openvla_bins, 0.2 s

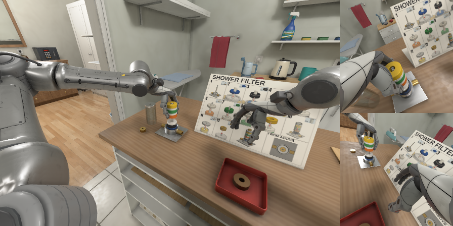R 252 67 461, -26 86 44, -8 -47 88, 68, tips 12 9 134, 26 92 136, 7 93 136, -11 43 71. L 8 0 622, 22 92 32, -58 39 -72, 38, tips 14 -22 134, 26 -76 136, 7 -76 135, -11 -47 60. Head 35 28. Camera 1281, 0 -88 -47

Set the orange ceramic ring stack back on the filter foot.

128 128 128 128 128 128 166 128 128 128 128 128 128 128 128 128 128 128 128 128 133 130 128 128 128 56 128 128 128 128 128 128 128 128 128 128 128 128 128 128
